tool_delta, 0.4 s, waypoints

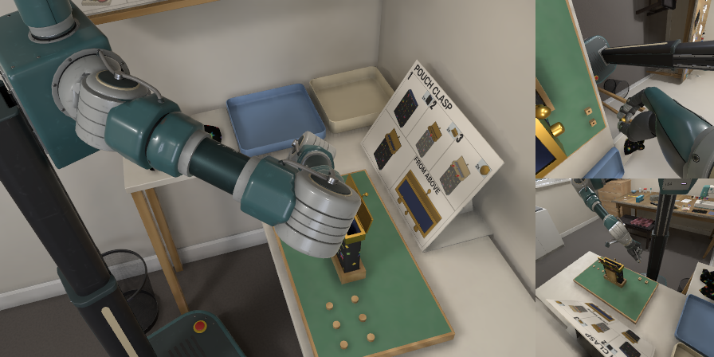R -47 892 808, -1 75 67, -79 40 -46, 3, tips 14 39 123, 24 55 125, 5 60 124, -10 43 56, -22 41 51. Base. Camera 1066, -6 72 69, 100 9 0

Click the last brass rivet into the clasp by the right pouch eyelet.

R523508467539479537497t500508497i499497499m500495498r500500500l500500500
